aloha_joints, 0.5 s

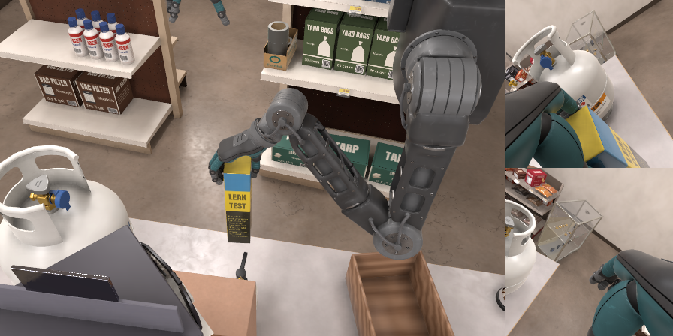R joints 112 14 -86 92 -105 91 -103, 528 57 681, 0 0 -100, 100 0 0, 96, tips 15 -12 123, 21 106 124, 4 106 125, -13 107 122. L joints -4 12 -3 142 3 -101 17, 411 249 411, 0 0 -100, -99 -14 0, 59, tips 15 -11 124, 21 -89 128, 4 -80 125, -12 -85 122. Torso joints 757. Base. Camera 241 925 1152, 14 -68 -72, -98 -18 -1
[-0.067, 0.214, -0.045, 2.482, 0.053, -1.770, 0.294, 0.61, 0.015, -0.011, 0.124, 0.021, -0.089, 0.128, 0.004, -0.080, 0.125, -0.012, -0.085, 0.122, 1.953, 0.237, -1.494, 1.601, -1.826, 1.592, -1.790, 1.00, 0.015, -0.012, 0.123, 0.021, 0.106, 0.124, 0.004, 0.106, 0.125, -0.013, 0.107, 0.122, 0.757, 0.000, 0.000, 0.000]

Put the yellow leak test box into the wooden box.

[-0.066, 0.214, -0.045, 2.483, 0.053, -1.772, 0.294, 0.46, 0.015, -0.032, 0.122, 0.021, -0.091, 0.127, 0.004, -0.071, 0.123, -0.012, -0.085, 0.122, 1.953, 0.237, -1.494, 1.601, -1.826, 1.592, -1.790, 1.00, 0.015, -0.012, 0.123, 0.021, 0.106, 0.124, 0.004, 0.106, 0.125, -0.013, 0.107, 0.122, 0.757, -0.152, 0.000, 0.000]
